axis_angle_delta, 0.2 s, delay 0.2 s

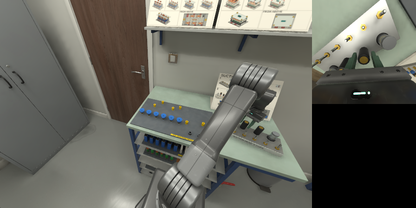R 602 -339 952, 0 0 -100, 67 75 0, 44. Base. Camera -88 29 1533, 73 28 -63, 36 -93 0

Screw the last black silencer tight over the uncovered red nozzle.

position: 0.0 0.0 0.0; rotation: 0.67 0.73 0.11 0.1; gripper: 2.3
